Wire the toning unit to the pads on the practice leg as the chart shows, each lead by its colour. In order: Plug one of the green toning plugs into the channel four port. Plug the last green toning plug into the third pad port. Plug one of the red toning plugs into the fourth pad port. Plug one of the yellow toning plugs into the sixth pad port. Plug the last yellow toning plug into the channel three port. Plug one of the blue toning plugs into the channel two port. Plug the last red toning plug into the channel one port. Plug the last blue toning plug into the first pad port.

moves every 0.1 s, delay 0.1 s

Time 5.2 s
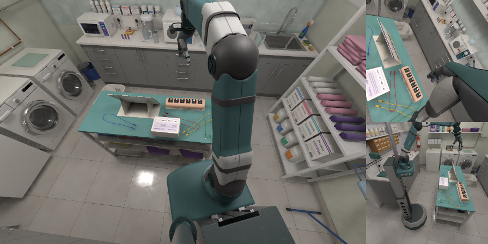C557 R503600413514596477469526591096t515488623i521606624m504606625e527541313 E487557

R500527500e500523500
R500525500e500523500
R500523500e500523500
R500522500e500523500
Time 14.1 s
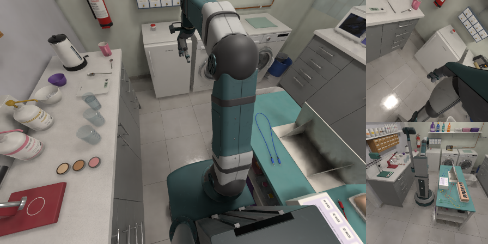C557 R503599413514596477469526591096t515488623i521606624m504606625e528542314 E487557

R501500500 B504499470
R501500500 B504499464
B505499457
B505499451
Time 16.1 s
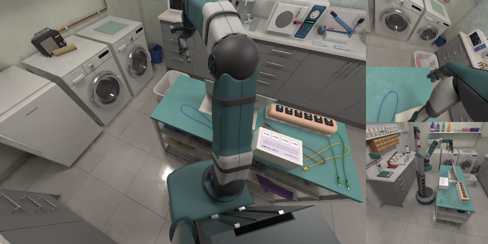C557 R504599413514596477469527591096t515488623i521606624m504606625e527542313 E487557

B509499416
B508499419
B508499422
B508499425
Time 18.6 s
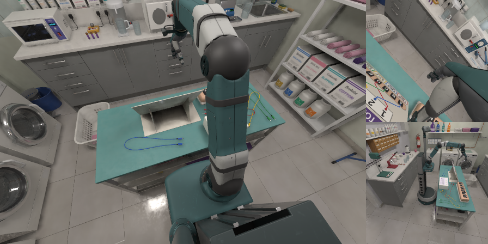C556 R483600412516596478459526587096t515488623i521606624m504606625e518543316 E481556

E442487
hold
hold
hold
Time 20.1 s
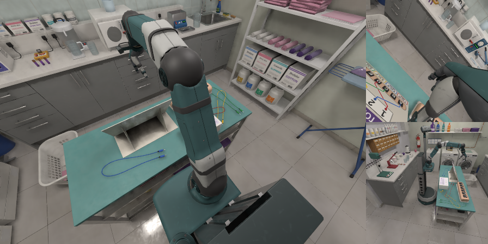C553 R446601404520596482442526577071t515488623i516604624m506544578e500544317 E469553

hold
R513508509501504501500t500502501i500498501m500500499
R527517520501509502500t500512501i500489501
R540528529502513503500i500489501
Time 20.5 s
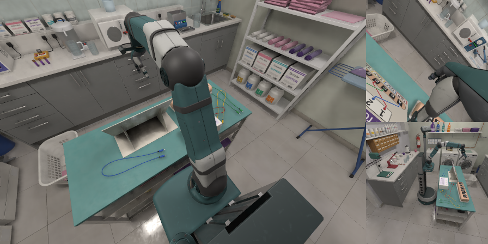C553 R453605409517597482448525582062t515494624i516597625m506543575e502544318 E469553

R547536534502515503500t500512501i500487497
R551539533502516503500t500507499i500487488
R553538530503516503500t500504497i500486483
R557535526503515503500t500506493i501490487
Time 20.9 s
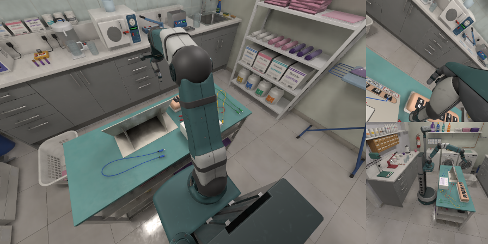C553 R470619420509598481465521591043t515504624i516580614m506543575e507545323 E469553

R561532522503515502500t500511485i501490494
R564528518503515502500t500510485i501490499
R566524514503516502500t501510489i501495500
R568521511503516502500t501509495i500496500
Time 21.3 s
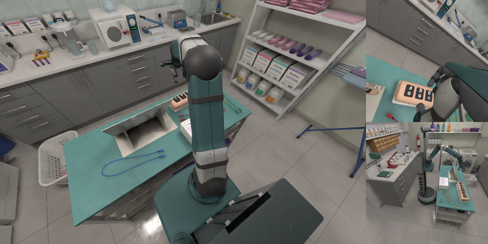C553 R495631428502599483485517597024t516517608i517569608m506543575e515546326 E469553

R569521510502515501500t501510498
R569521509502515501500t500500499i501497499m500500499
R568522509502515501500t500504498i501492496m500500497
R568522509503515501500t500502500i500499500m500501500
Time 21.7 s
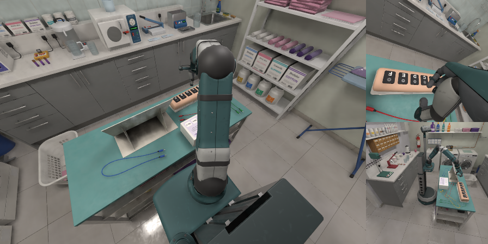C553 R521640432497599486506514599015t517523606i518565606m506543573e524548329 E469553

R568523509503515501500m500500501
R567525509503514501500t501502500i500500501m500500501
R566526509503514501500t501501500i500501500m500500501
R567525508503514501500
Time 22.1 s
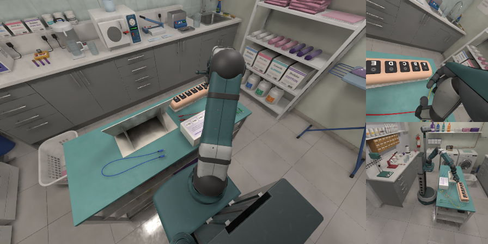C553 R547650436492599491526511596012t517527606i518565607m506543574e533554335 E469553

R568524507503513500500
R569525505503513500500
R568527503504513500500
R567528499504514501500
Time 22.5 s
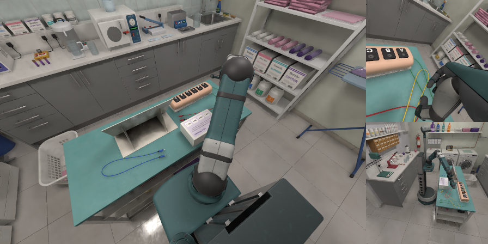C553 R574660438490599497544508590013t518527606i518566607m506544575e545563340 E469553

R565528493504514501500
R565528487504514500500
R564530483504513500500
R563532480504513500500
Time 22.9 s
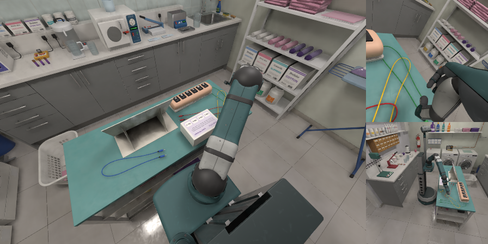C553 R600672435488599504561504579013t518527606i518566607m506544575e557571342 E469553

R560535479504513500500
R551537482504511500500
R539539486503509500500
R523536492502505500500
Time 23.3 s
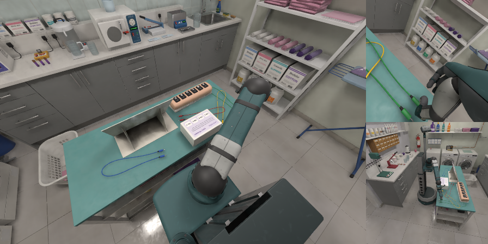C553 R622689427489599510573501568013t518527606i518566607m506544575e567582342 E469553

R510531496
R503518498501500499500
hold
hold
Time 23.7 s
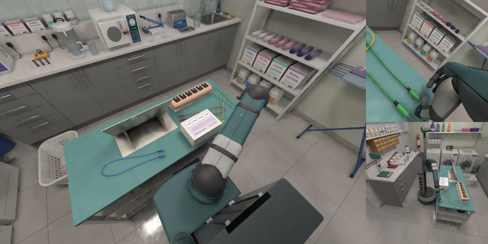C553 R623695427490599511574500568013t518527606i518566607m506544575e570588343 E469553

R500500500
R499501502
R496505507
R494510512500498500500
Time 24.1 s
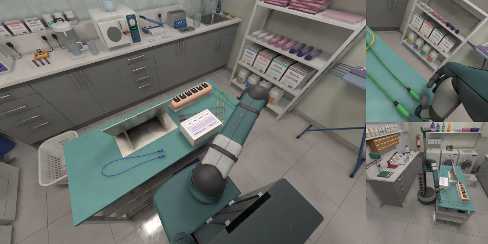C553 R622697429489599512573500568013t518527606i518566607m506544575e570589344 E469553

R493515513
R494516512500498500500
R496514507
R498511504
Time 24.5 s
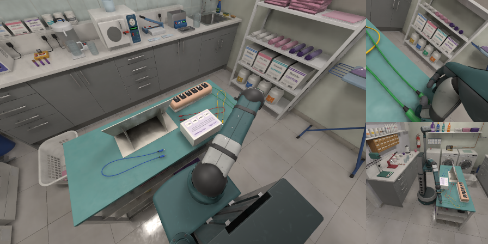C553 R620703432489599511572500570013t518527606i518566607m506544575e569596346 E469553

R501506502
R503501504
R504501504
R504501504
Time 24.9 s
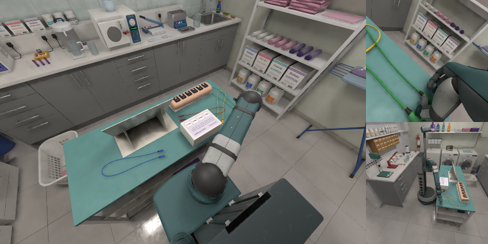C553 R621704434489599511572500570013t518527606i518566607m506544575e569599347 E469553

R503503502
R501505501
hold
hold
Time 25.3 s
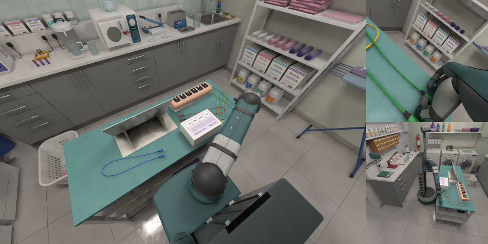C553 R622705434489599511572500570013t518527606i518566607m506544575e570601347 E469553

hold
hold
Rt500505500i500496500
R499500500
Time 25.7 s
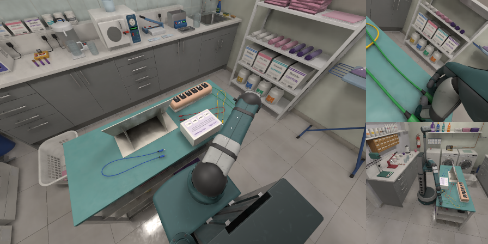C553 R622705434489599511572500570009t518529606i518564607m506544575e570601347 E469553

Ri500496500
Rt500502500i501495500
Rt500502500
Rt500502500i500495500
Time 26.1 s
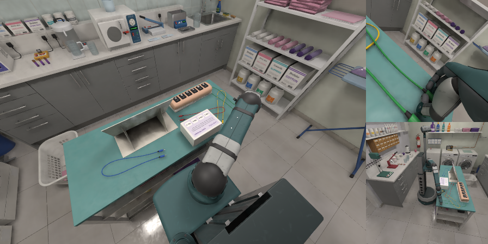C553 R622705435489599511572500570004t518533606i518559608m506544575e570601347 E469553

Rt500503500i500495500
Rt500501500i499500500
Rt500501498i500498498m500500499
Rt501505497i501495497m500500497
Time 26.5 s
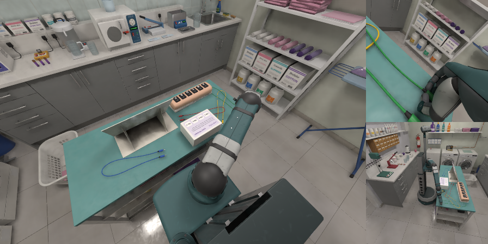C553 R622705435489599511572500570002t517534606i518558608m506544574e570601347 E469553

Rt501507496i502492496
R500500500i501494497m500500497
Rt501508497i501493497m500500497
Ri501493497m500500497
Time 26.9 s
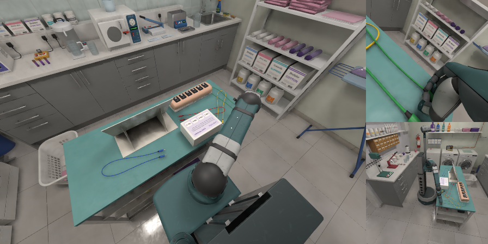C553 R622705434489599511572500570000t518536605i519556607m506544570e570601347 E469553

Rm500500497
Rt500504499i501495498m500500497
Rt500503500i500496498m500500497
R500500500499499499500t500502500i500497498m500500497
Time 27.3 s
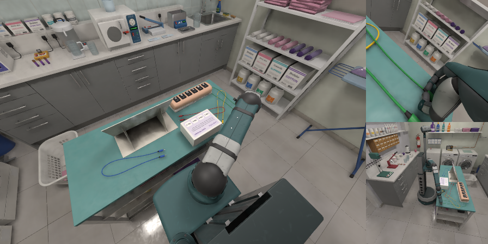C553 R622705435489599511572500570000t518535606i519556608m506544566e570601347 E469553

R500500500495491495500m500500497
R499499501491482490500m500501498
R499499501490477486500
R499499501491476485500
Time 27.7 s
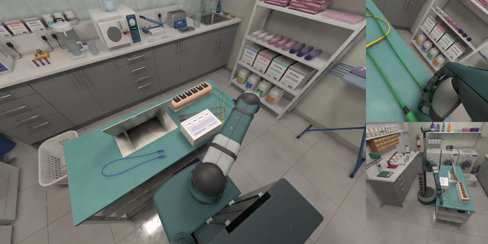C553 R622705434503600499552500586001t518535606i519556608m506545563e569602348 E469553

R500499501492476484500
R500499501493477484500
R499499501494478483500
R499499501496480484500
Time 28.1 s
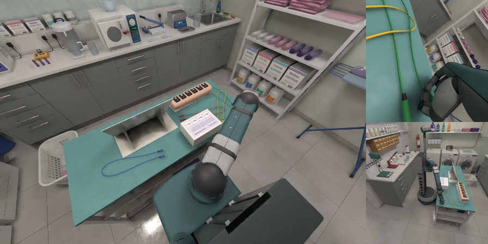C553 R623705434524597494525500597001t518535606i519556608m506545563e568601349 E469553

R499497500498487489500i501496498
R499496499t501504498
R500491500m500500499
R500488501t500504498
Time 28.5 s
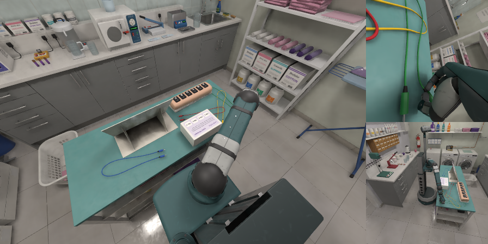C553 R623703434534594496514500599000t518535606i519556608m506545563e567598348 E469553

R500484501
R499485499i501495498
R499489499
hold
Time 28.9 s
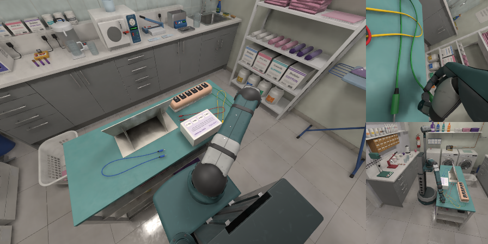C553 R623697434534594496514500599000t518535606i519556608m506545563e567594348 E469553

Ri500495497
hold
R500497500t501505498
R495487502499501502500
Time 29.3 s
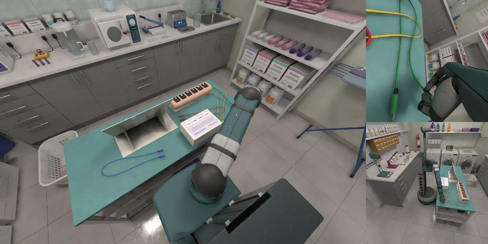C553 R623697434534594496514500599000t518535606i519556608m506545563e566594348 E469553

R488475504499502505500
R476467506497504509500i501495497
R465464507496506512500
R457466507495508514500i501494497
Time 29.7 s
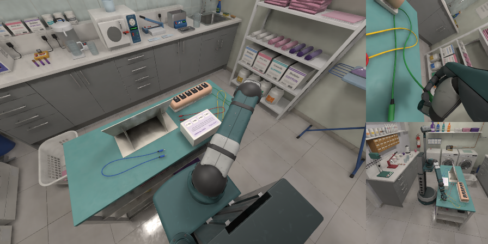C553 R613685437523597491519505598000t518535606i519556608m506545562e562586347 E469553

R453468505494509514500t500506497i501494496
R450472504493508514500
R448476503493508513500
R446482501492508512500
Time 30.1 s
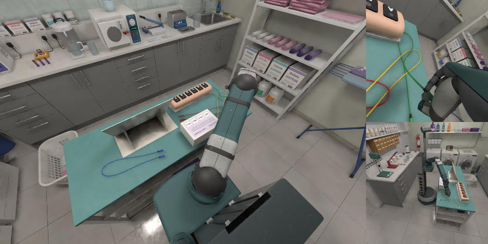C553 R593673438503598481528517594000t518536606i519555608m506545562e554578347 E469553

R444488497492508511500
R442494493492507510500
R441499489492507509500
R443501489491506508500
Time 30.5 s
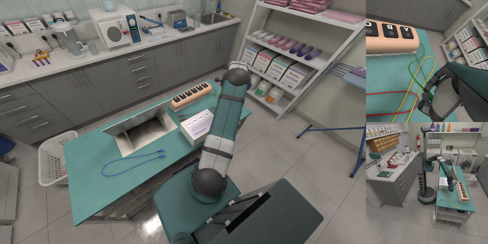C553 R569670435487595471534532588000t518536605i519555608m506545562e545572347 E469553

R446504489491506507500
R446504489491506506500
R446503488491506505500
R446501490490505504500
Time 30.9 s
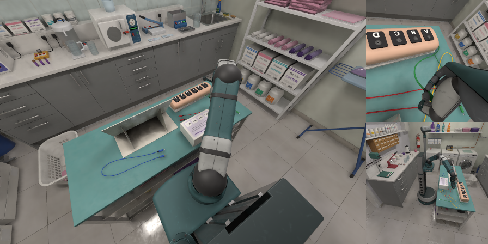C553 R547671430476589462538545581000t518536605i519555608m506545562e537570348 E469553

R447501491490505504500
R448505490489506503500
R450510487489508502500
R453518485488509501500
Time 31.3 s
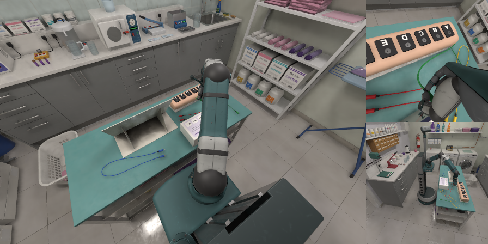C553 R523674424467580450544560567000t518536605i519556608m506545562e528571350 E469553

R456525484487510500500
R460532482487511499500
R465537479487512498500
R473536476489511497500
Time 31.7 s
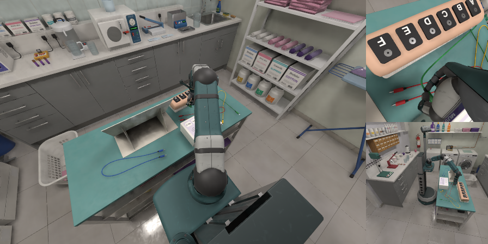C553 R506687416460571442555569547000t518536605i519556607m506545562e519580355 E469553

R481532475491509497500t500505498
R493524476494507498500
R503516479497505499500
R505507487t500506497i501493497
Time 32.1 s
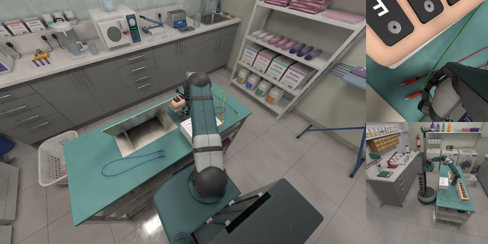C553 R504695407457568441560571537000t518535606i519556607m506545562e517583356 E469553

hold
hold
Rt500505498
Rt500504499i500497499
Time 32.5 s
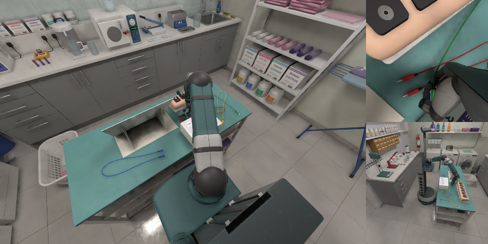C553 R504696406457568441561571537000t518539604i520551605m507545562e517582356 E469553

R500500500500500500500
Ri501496499
Rt501504499
hold
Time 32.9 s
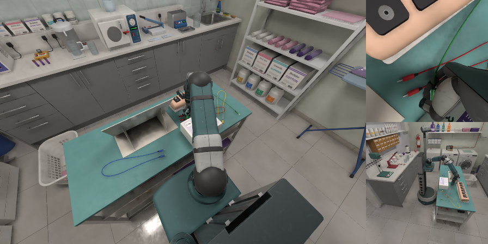C553 R504696406457568441561571537000t518540605i520551606m506545562e517582356 E469553

Rt500505498i500495498
Rt500505498
hold
Rt501506497
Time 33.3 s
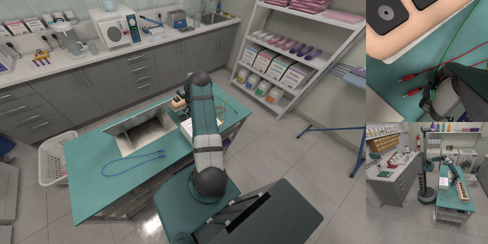C553 R504696406457568441561571537000t518540606i519550607m507545562e517582356 E469553

Ri501495497
hold
R501492501
R500500500
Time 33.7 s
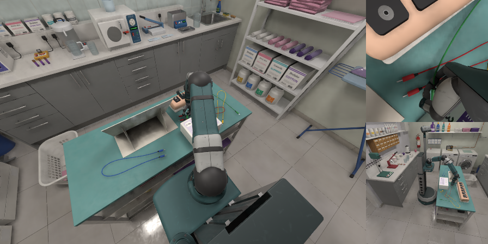C553 R504694406457568441561571537000t518540605i519550607m507545562e517582356 E469553

hold
hold
hold
hold
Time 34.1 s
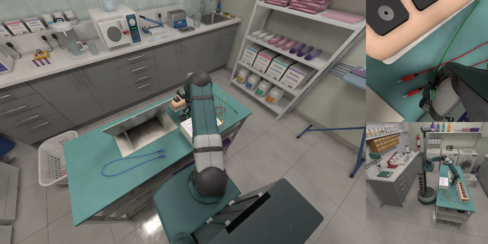C553 R504696406457568441561571537000t518540605i519550607m507545562e517582356 E469553

hold
R501488502
R504477505501500500500
R512472515505500501500
